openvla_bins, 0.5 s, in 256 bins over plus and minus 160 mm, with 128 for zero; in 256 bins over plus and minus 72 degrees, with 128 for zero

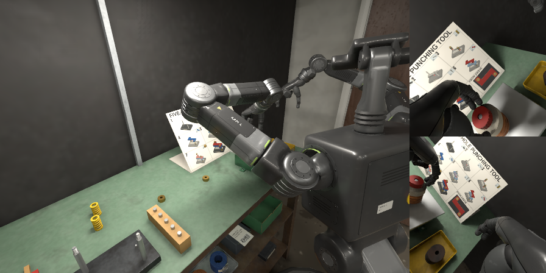R 419 -160 1021, 7 90 42, -89 -14 44, 78, tips 15 0 125, 24 93 125, 6 94 126, -10 40 66, -22 39 60. L 225 -31 919, 7 91 42, 43 35 -83, 46, tips 15 -16 124, 23 -78 125, 6 -78 125, -10 -41 63, -22 -40 57. Base. Camera 553, -7 -90 -42

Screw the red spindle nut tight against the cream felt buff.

129 128 128 128 128 128 209 128 128 128 128 128 128 128 128 128 128 128 128 128 128 128 129 128 129 121 31 83 124 128 128 128 128 128 128 128 128 128 128 128 129 128 128 129 128 128 128
